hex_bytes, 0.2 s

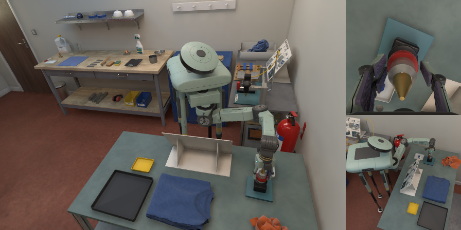R 377 1013 754, 0 100 -1, -100 0 -5, 62. Base. Camera 1977, -6 59 80, 99 11 0

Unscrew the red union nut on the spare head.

8008008007FF80180EA7F800800800
